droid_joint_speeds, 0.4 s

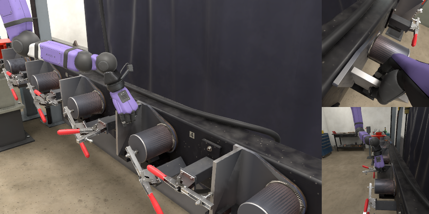R joints -29 7 81 -13 -68 49, 373 284 941, -38 28 -88, 92 2 -39, 7, tips 12 35 122, 21 55 121, 4 58 125, -13 59 120, -27 73 108. Torso joints 534. Base. Camera 1280 -346 1436, -70 61 -38, 65 76 0

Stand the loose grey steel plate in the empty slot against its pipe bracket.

[-0.13, -0.03, 0.03, 0.23, 0.06, -0.10, 1.00, 0.000, 0.000, 0.000, 0.000, 0.000, 0.000, 0.000, 0.000, 0.000, 0.000, 0.000, 0.000, 0.000, 0.000, 0.000, 0.000, 0.000, 0.000, 0.000]
